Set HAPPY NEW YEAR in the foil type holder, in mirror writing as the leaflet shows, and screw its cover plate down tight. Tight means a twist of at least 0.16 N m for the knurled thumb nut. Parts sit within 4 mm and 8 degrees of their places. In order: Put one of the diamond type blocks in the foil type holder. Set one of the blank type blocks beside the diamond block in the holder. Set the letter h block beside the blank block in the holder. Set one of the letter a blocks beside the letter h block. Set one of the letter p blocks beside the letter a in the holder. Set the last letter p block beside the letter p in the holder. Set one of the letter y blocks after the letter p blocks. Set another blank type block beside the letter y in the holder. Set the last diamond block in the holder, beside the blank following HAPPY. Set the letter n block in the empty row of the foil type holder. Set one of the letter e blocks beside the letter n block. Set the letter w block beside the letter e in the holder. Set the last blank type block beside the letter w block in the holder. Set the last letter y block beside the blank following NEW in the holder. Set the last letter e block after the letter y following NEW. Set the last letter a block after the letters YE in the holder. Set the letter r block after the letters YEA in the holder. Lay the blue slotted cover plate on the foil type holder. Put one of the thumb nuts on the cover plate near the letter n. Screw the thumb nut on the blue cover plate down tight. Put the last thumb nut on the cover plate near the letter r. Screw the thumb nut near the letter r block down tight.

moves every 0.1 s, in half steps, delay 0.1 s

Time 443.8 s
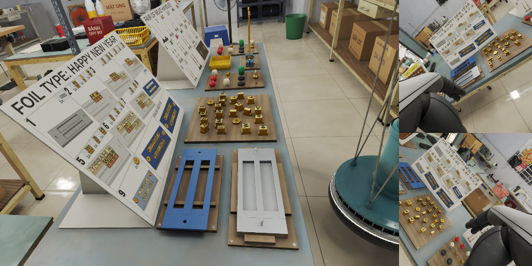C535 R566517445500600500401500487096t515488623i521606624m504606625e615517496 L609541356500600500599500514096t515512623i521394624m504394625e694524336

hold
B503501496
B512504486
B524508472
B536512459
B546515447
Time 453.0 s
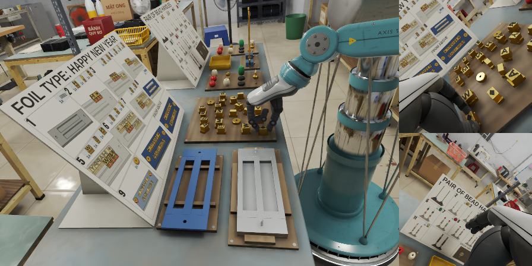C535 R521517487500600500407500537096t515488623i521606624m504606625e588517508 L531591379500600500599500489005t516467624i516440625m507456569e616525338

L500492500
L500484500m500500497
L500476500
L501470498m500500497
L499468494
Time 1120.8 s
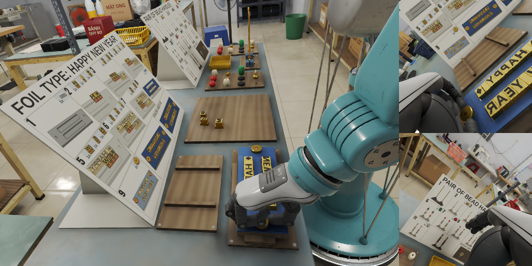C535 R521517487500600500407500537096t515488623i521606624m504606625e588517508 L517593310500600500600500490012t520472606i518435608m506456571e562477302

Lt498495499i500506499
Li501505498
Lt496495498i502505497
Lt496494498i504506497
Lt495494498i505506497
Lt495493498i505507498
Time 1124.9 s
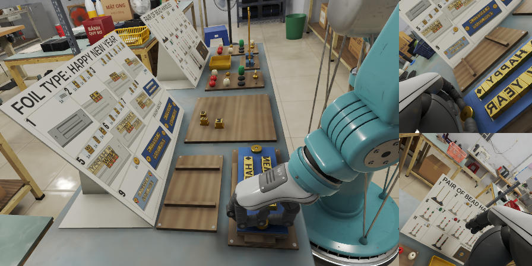C535 R521517487500600500407500537096t515488623i521606624m504606625e588517508 L517593310500600500600500490010t519471606i518437608m506456571e562477302

Lt496495499i503505498
Lt495494498i504506498
Lt495494498i505506498
Lt495493498i504507497
Lt496492498i503508497
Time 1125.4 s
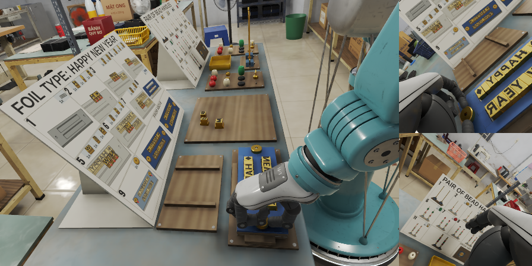C535 R521517487500600500407500537096t515488623i521606624m504606625e588517508 L517593310500600500600500490009t512470606i524437608m506456571e562477302

Lt497492498
Lt497498500i503503500
Lt497501500i503500500
Lt496503500i503497500
Lt499503500i501496500
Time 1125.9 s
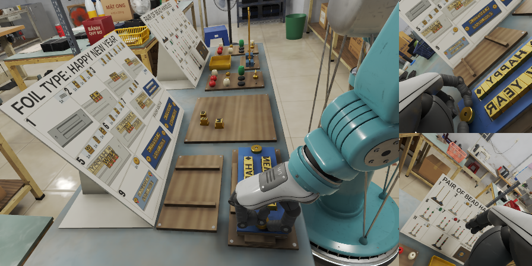C535 R521517487500600500407500537096t515488623i521606624m504606625e588517508 L517593310500600500600500490006t506468606i530439608m506456571e562477302

Lt505503500i496495500
Lt511504500i489495500
Lt513503500i487496500
Li492499499
Lt505498499i497504499
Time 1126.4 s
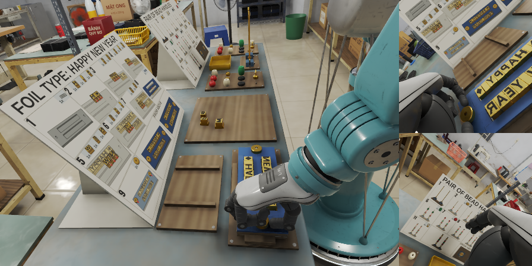C535 R521517487500600500407500537096t515488623i521606624m504606625e588517508 L517593310500600500600500490015t517473606i519432608m506456571e562477302

Lt501495499i500507499
Lt501493499i501508499
Lt499494499
Lt498495499i501505498
Lt497495499i502505498
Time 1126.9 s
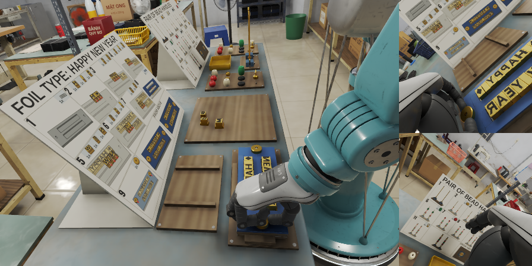C535 R521517487500600500407500537096t515488623i521606624m504606625e588517508 L517593310500600500600500490010t519471607i518437608m506456571e562477302

Lt495495498i503506497
Lt495494498i505506498
Lt495493498i505507498
Lt496493498
Lt497492498i502507497
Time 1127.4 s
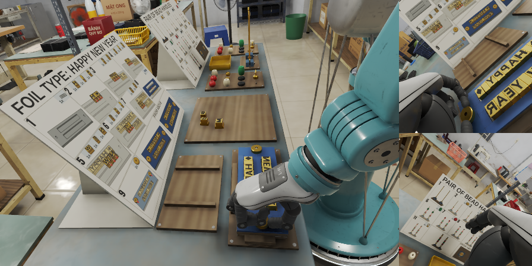C535 R521517487500600500407500537096t515488623i521606624m504606625e588517508 L517593310500600500600500490008t511469606i525438608m506456571e562477302

Lt498492498i500507497
Lt496499500i502501500
L498502499t496502500i503498500
Lt497503500i503497500
Lt502504500i498496500
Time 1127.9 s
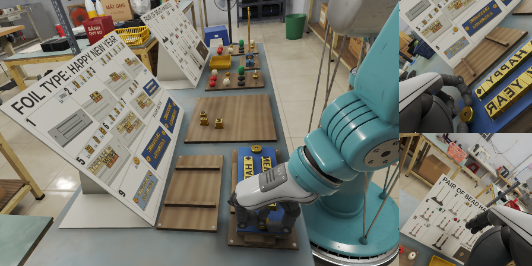C535 R521517487500600500407500537096t515488623i521606624m504606625e588517508 L517593310500600500600500490007t505468606i530438608m506456571e562477302

Lt509504500i492495500
Lt513504500i487495500
Lt512502500i490498500
Lt507499499i495502499
Lt502496499i499506499
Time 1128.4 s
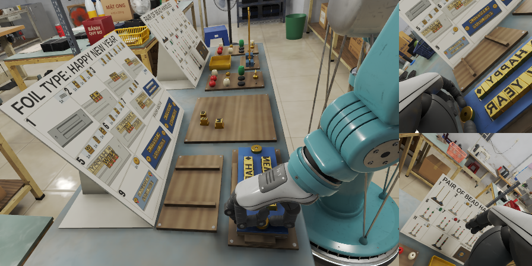C535 R521517487500600500407500537096t515488623i521606624m504606625e588517508 L517593310500600500600500490014t519473606i518432608m506456571e562477302

Lt500493499i501508498
Lt499494499
Lt499495499
Lt497495498i501505498
Lt496495498i503506498
Lt495494498i504506498
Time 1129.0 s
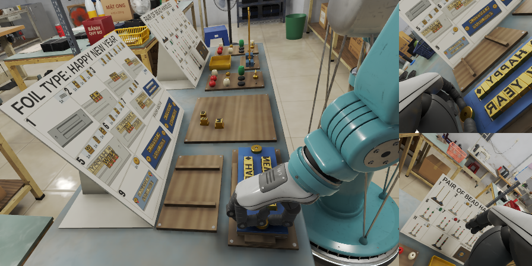C535 R521517487500600500407500537096t515488623i521606624m504606625e588517508 L517593310500600500600500490010t517470606i519436608m506456571e562477302

Lt495494499i505507498
Lt495493499i504507498
Lt496492499i503508498
Lt497492498
Lt497498499i502502499
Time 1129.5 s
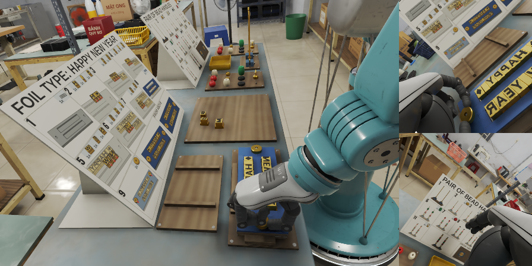C535 R521517487500600500407500537096t515488623i521606624m504606625e588517508 L517593310500600500600500490006t509468607i527439608m506456571e562477302

Lt496501499i502498499
Lt496503500i502497500
Lt500503500i500496500
Lt507504500i495495500
Lt512504500i489495500
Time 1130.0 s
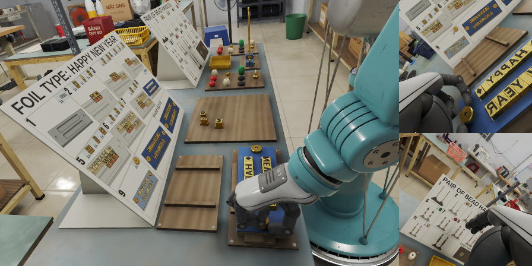C535 R521517487500600500407500537096t515488623i521606624m504606625e588517508 L517593310500600500600500490010t505470606i530436608m506456571e562477302

Lt513503500i489497500
Lt509500500i493500500
Lt504497499i498504499
Lt501494499i500507499
Lt500493499i501508499
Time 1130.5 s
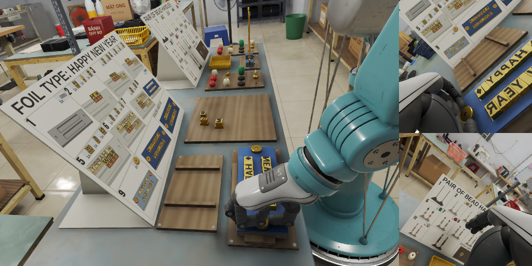C535 R521517487500600500407500537096t515488623i521606624m504606625e588517508 L517593310500600500600500490011t520472606i518436608m506456571e562477302

Lt499495499i501506499
Lt497495499i501505498
Lt496495498i502505497
Lt495494498i503506497
Lt495493498i505506498
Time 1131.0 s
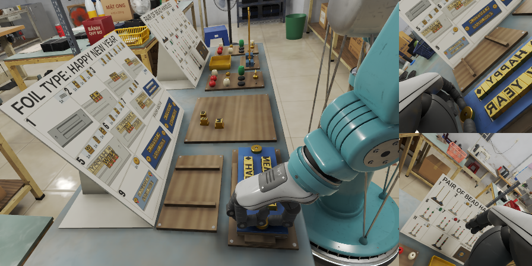C535 R521517487500600500407500537096t515488623i521606624m504606625e588517508 L517593310500600500600500490010t517471606i519437608m506456571e562477302

Lt495493498i505507498
Lt496492498i504507498
Lt497492498i502507498
Li500507498
Lt496499500i502500500
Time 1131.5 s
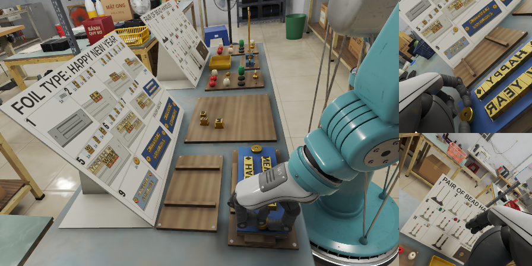C535 R521517487500600500407500537096t515488623i521606624m504606625e588517508 L517593310500600500600500490005t508468606i528440608m506456571e562477302

Lt496502500i503497500
Lt498503500i502496500
Lt504504500i497495500
Lt510504500i491495500
Lt513503500i487496500
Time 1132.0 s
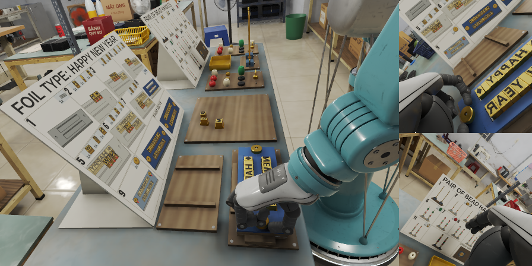C535 R521517487500600500407500537096t515488623i521606624m504606625e588517508 L517593310500600500600500490012t510472606i527434608m506456571e562477302

Lt511502499i491499499
Lt506499499i496503499
Lt502496499i500506499
Lt500493499i501508499
Lt498494499
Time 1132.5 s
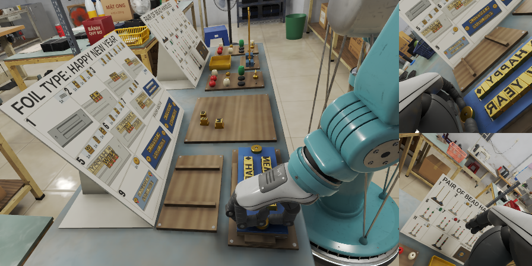C535 R521517487500600500407500537096t515488623i521606624m504606625e588517508 L517593310500600500600500490011t520472606i518436608m506456571e562477302

hold
Lt497495499i502505498
Lt496494499i503505498
Lt495494498i504506497
Lt494493498i504507498
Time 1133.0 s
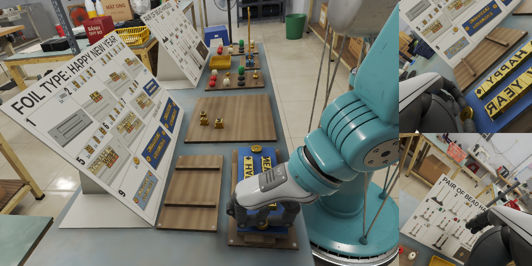C535 R521517487500600500407500537096t515488623i521606624m504606625e588517508 L517593310500600500600500490009t516470607i521437608m506456571e562477302

Lt495493498i504507498
Lt496492498i503508498
Lt498492498
Lt497498500i502501500
Lt496501500i502498500
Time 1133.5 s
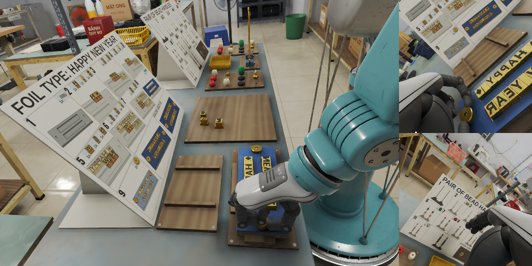C535 R521517487500600500407500537096t515488623i521606624m504606625e588517508 L517593310500600500600500490005t507467606i529440608m506456571e562477302

Lt496503500i502497500
Lt501503499i499496499
Lt508504499i494494499
Lt513504500i489495500
Lt512503500i489497500
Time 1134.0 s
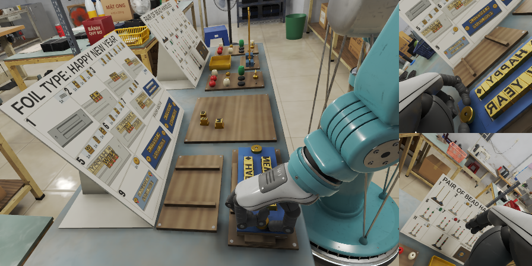C535 R521517487500600500407500537096t515488623i521606624m504606625e588517508 L517593310500600500600500490013t512472606i524433608m506456571e562477302

Lt507500500i493501500
Lt503497499i498505499
Lt501494499i501508499
Lt499494499i501507498
hold
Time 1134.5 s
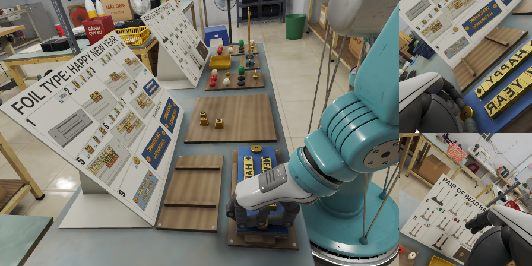C535 R521517487500600500407500537096t515488623i521606624m504606625e588517508 L517593310500600500600500490010t519471606i518437608m506456571e562477302

Lt497495499i501505498
Lt497495499i503505498
Lt495494498i504506498
Lt495494498i505506498
Lt495493498i504507498
Lt496492499i503508498
